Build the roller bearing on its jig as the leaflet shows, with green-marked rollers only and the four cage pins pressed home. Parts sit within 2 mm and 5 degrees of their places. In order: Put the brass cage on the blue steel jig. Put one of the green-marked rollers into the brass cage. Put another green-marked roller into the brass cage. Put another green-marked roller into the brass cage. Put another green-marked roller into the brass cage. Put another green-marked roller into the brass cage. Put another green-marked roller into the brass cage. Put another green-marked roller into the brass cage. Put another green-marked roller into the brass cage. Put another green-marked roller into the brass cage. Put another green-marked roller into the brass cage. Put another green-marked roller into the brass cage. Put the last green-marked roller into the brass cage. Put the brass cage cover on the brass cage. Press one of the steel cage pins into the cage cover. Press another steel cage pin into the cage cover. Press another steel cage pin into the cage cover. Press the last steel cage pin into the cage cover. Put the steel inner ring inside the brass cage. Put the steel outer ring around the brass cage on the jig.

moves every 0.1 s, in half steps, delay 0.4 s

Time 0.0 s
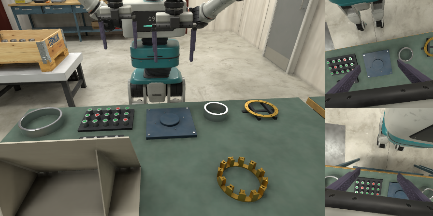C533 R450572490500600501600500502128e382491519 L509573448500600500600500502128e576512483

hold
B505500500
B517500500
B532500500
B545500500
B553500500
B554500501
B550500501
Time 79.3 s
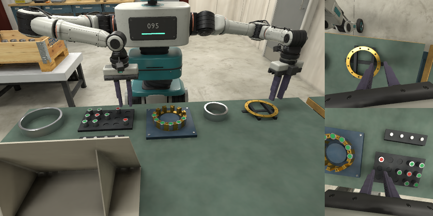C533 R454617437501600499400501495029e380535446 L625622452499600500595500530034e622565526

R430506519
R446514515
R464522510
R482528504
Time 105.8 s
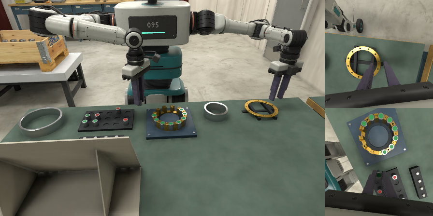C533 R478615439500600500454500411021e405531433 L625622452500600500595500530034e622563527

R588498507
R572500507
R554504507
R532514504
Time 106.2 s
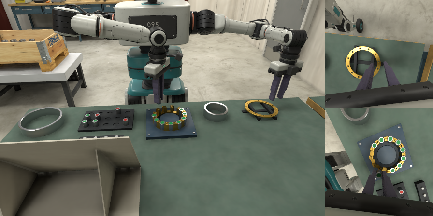C533 R499615441500600500454500411021e426532429 L625622452500600501595500530034e622563527

R516522502
R506524500
R500520500
R498510500
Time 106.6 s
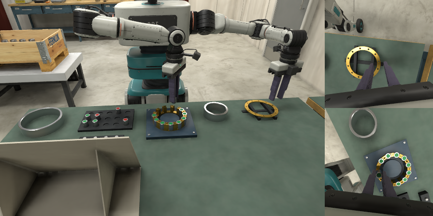C533 R511616442500600500454500411021e439534429 L625622452500600500595500530034e622563527

hold
hold
R502502500
hold
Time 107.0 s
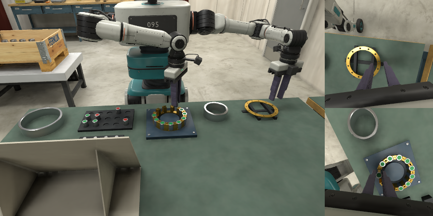C533 R512620442501600500454500411021e439536429 L625622452500600500595500530034e622563527

R502504500
R500506498
R500510500
R500512500
R500514500
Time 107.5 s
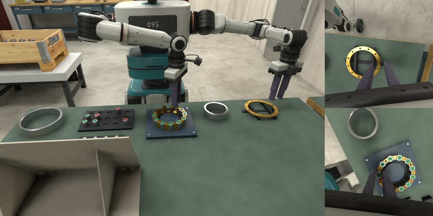C533 R512621442501600500454500411021e440536429 L625622452500600500595500530034e622563527

R500516500
R500518500
R500516500
R500512500
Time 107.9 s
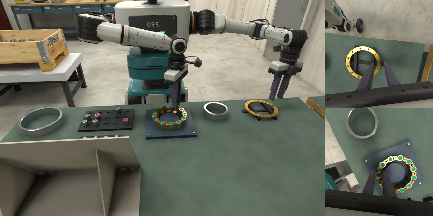C533 R512623442501600500454500411021e440538429 L625622452500600500595500530034e622563527

R500508500
R500506500
hold
hold
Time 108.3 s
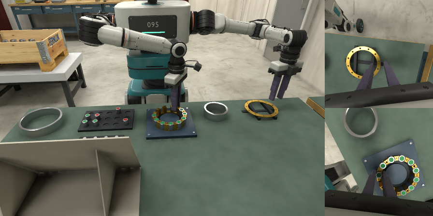C533 R512627442500600500454500411021e441539429 L625622452500600500595500530034e622563527

R500500500
hold
hold
R500500500500500500514
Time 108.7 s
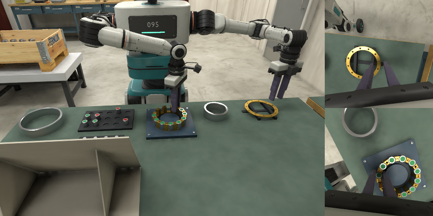C533 R512628442501600500454500411021e441540429 L625622452500600500595500530034e622563527

R500500500500500500508
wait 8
R500496500
R500488500
R500472500
R498454500
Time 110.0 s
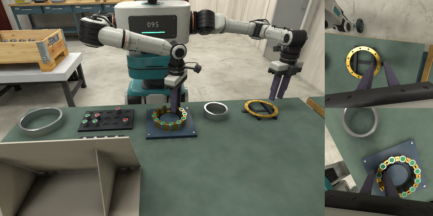C533 R512628442501600500454500411029e441540429 L625622452500600500595500530034e622563527

R478450498500496500500
R446462495500492500500
R422480491500488500500
R410496491500486502500e414488503
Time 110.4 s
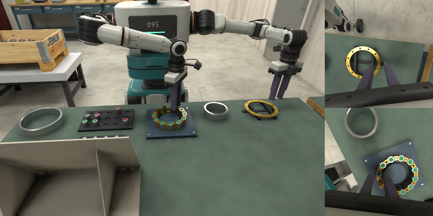C533 R512622442501600500454500411029e440537429 L625622452500600500595500530034e622563527

R408504491500486502500
R408504491502486502500
R408502491502486502500
R408504491500484500500
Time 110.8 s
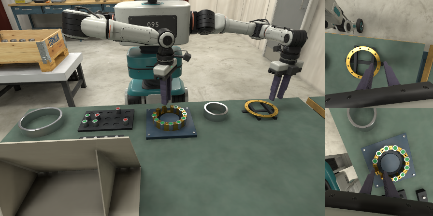C533 R496617440501600499462500408029e424533429 L625622452499600500595500530034e622564527

R408504491500484500500e408500531
R408504491500486502500
R408502491500486502500
R408502489500486502500
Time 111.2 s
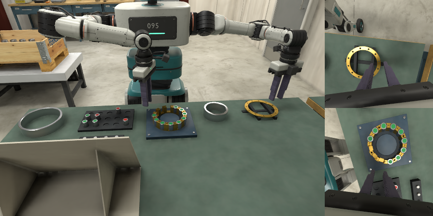C533 R476617439501600500473500404029e402534433 L625622452499600500595500530034e622564527

R408500489500486502500
R406502491502486502500
R408504491500486502500
R408504491500486502500
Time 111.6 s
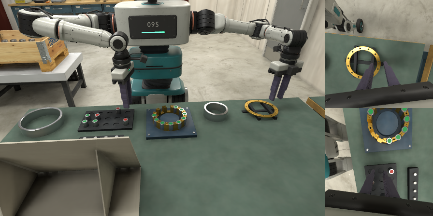C533 R455618437501600499484500401029e381535444 L625622452499600500595500530034e622563527

R410502491500486502500
R414502491500488502500
R424506491500488502500
R442510493500490502500
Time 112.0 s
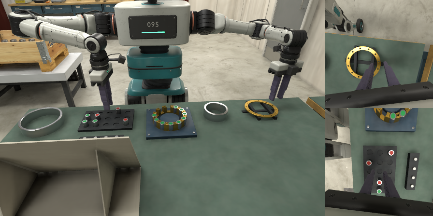C533 R435618435501600500495500400029e365539461 L625622452499600500595500530034e622563527

R462518496500494502500
R482528498
R494530500
R498524500
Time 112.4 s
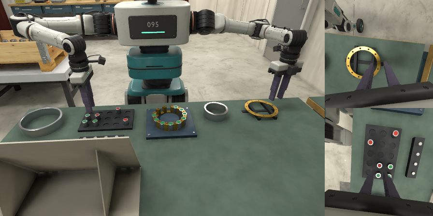C533 R418620433501600500504500400029e356543475 L625622452499600500595500530034e622563527

R500516500
hold
hold
R500500500
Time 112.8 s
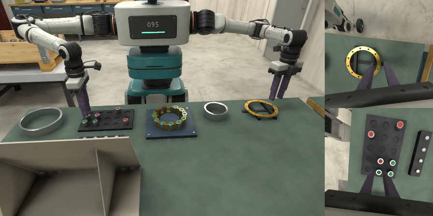C533 R416626433500600500505500400029e356545476 L625622452500600500595500530034e622563527

hold
R500502500
R500504500
R500508500
R500512500
R500514502
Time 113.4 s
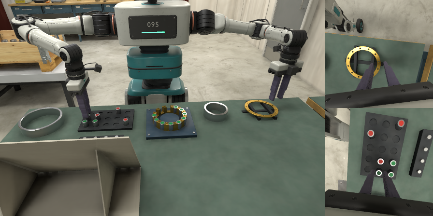C533 R416627433500600500505500400029e356545476 L625622452500600500595500530034e622563527

R500514502e502496496
R500512500 Le500504500
R500508498e502498498
hold
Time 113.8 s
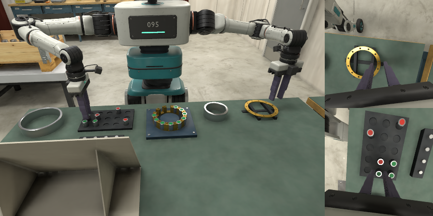C533 R416629433500600500505500400029e356546476 L625622452500600500595500530034e622563527

hold
hold
R500502500500500500471
hold
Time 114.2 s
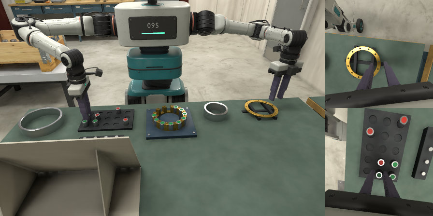C533 R416631433500600500505500400029e356545475 L625622452500600500595500530034e622564527

hold
hold
hold
hold
hold
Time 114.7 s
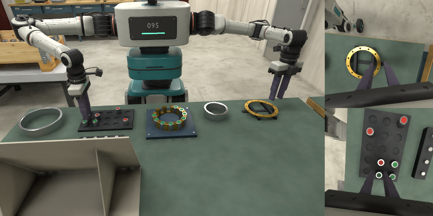C533 R416631433500600500505500400025e356545475 L625622452500600500595500530034e622564527

hold
R500492500
R500480500
R502464500
R504450500
R518442502
R540442504
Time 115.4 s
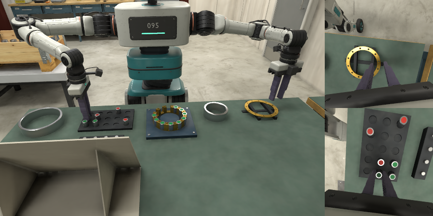C533 R416630433500600500505500400021e356545476 L625622452500600500595500530034e622564527

R564462509
R580486511
R588496511e551472425
R588496511
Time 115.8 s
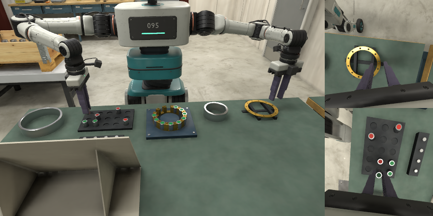C533 R419619433501600499504499400021e357542474 L625622452500600500595500530034e622564527

R586498511
R588500513
R588498511
R588498511e581482443
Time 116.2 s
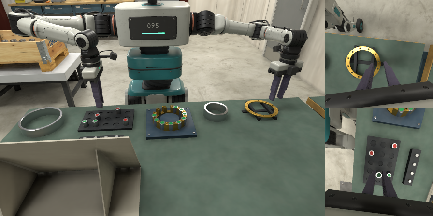C533 R436615436499600500505500400021e368536457 L625622452500600500595500530034e622564526

R588498511
R588498511
R588498511
R588498511
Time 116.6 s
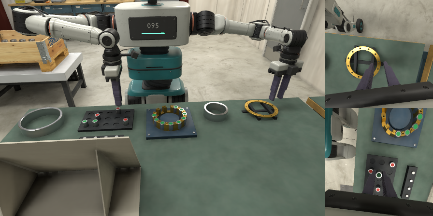C533 R456615438500600500504500400021e385532442 L625622452500600500595500530034e622564526

R588498513
R588498511e588494481
R584498509
R578498509
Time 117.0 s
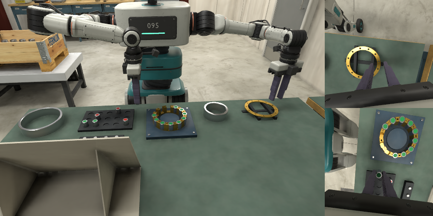C533 R476614440500600500504500400021e405531433 L625622452500600500595500530034e622564526

R564502509
R546508506
R526516504
R510524500
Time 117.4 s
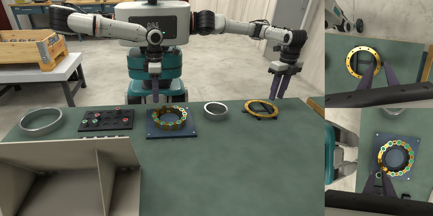C533 R495614443500600500504500400021e425531430 L625622452500600500595500530034e622564527

R504524498
R500518500
hold
R500502500
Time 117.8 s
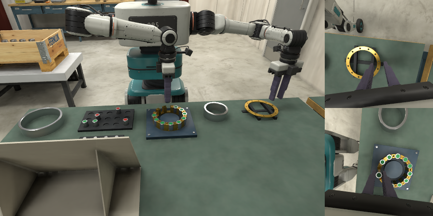C533 R503617444500600500504500400021e432533429 L625622452500600500595500530034e622564527

hold
hold
R500500500
R500502500
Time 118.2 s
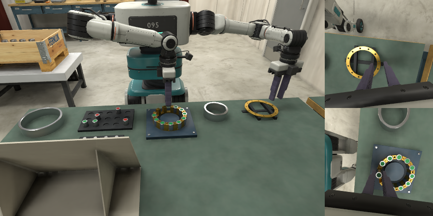C533 R504620444500600500504500400021e432534429 L625622452500600500595500530034e622564527

R500506500
R500508500
R500510500
R500512500
R500514500
R500518500
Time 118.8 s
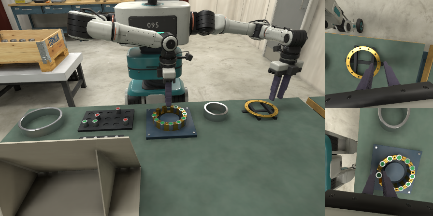C533 R504621444500600500505500400021e432535429 L625622452500600500595500530034e622564527

R500518500
R500514500
R500512500
R500510500
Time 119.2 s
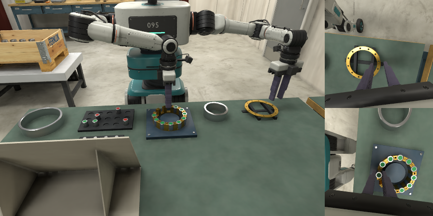C533 R504624444500600500505500400021e433537428 L625622452500600500595500530034e622564527

R500506500
R500502500
hold
hold
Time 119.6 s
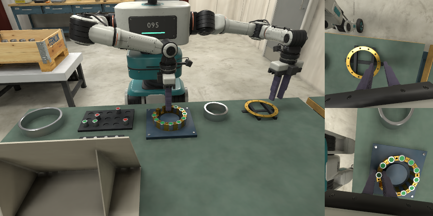C533 R504627444500600500505500400021e433538428 L625622452500600500595500530034e622564527

R500502500500500500515
R500502500500500500508
hold
hold
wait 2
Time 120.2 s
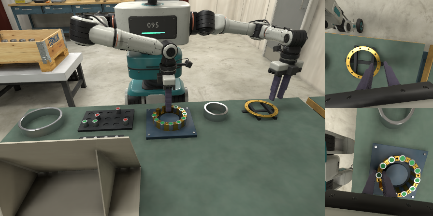C533 R504628444500600500505500400034e433539428 L625622452500600500595500530034e622564527

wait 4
R500496500
R500488500
R498474500
R498458500
R482452494500496500500
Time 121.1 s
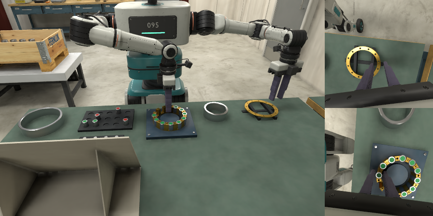C533 R504628444500600500505500400029e433538428 L625622452500600500595500530034e622564527

R456460488500490500500
R434476481502486500500
R420492477502484500500e418490509
R414502477500484502500
